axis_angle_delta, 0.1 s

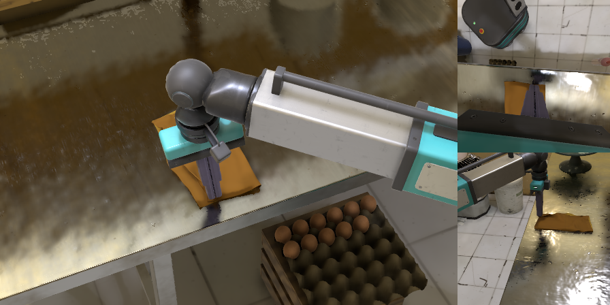R 16 698 851, 7 -8 -99, -64 76 -10, 1. Camera -727 350 1912, 60 25 -76, 38 -93 -1

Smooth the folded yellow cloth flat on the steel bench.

position: -1.0 0.6 -0.9; rotation: -0.80 -0.60 -0.01 2.2; gripper: 2.4
